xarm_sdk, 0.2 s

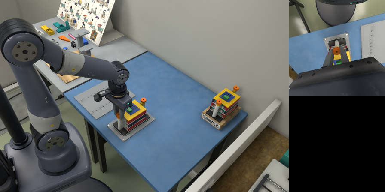R 338 15 107, 0 0 -100, -30 95 0, 22. Base. Camera 72 -612 878, 38 61 -70, 87 -49 4
arm.set_servo_cartesian([338.0, 15.1, 106.7, -180.0, 0.0, -162.6])
arm.set_gripper_position(173)
base.move(0.0, 0.0, 0.0)

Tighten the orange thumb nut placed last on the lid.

arm.set_servo_cartesian([338.2, 15.6, 106.4, -180.0, 0.0, -163.1])
arm.set_gripper_position(289)
base.move(0.2, -0.2, 0.0)
